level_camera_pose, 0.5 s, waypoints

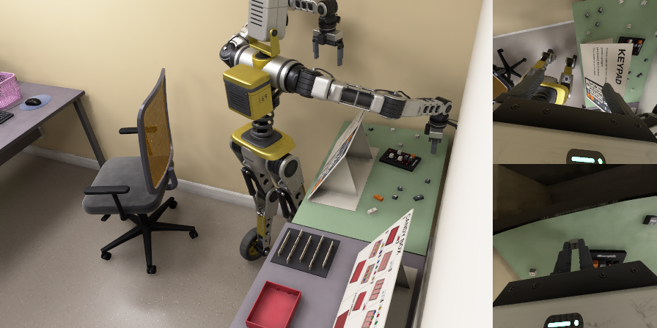R 643 1145 1457, 0 100 0, -42 0 -91, 15. L 236 775 1642, 0 100 0, 67 0 -75, 110. Base. Camera 1197, -8 61 79, 99 12 0
R661786614500600500458500409015 L559694661500600500567500425110 B500500500

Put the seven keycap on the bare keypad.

R642784619500600500443500418012
